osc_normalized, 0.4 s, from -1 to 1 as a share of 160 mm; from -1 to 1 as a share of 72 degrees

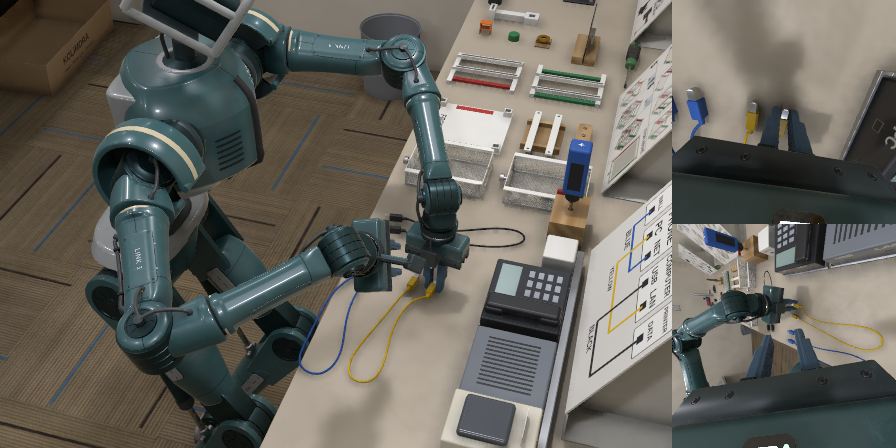R 463 -180 237, 17 75 -64, 25 -66 -71, 30. L 495 26 15, 0 0 -100, 99 -17 0, 12. Base. Camera 753 -1365 1293, -24 74 -63, 95 31 0

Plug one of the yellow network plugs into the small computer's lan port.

[0.000, 0.000, 0.000, 0.000, 0.000, 0.000, 0.45, 0.006, -0.001, 0.266, 0.001, 0.000, -0.007, 0.99, 0.000, 0.000, 0.000]
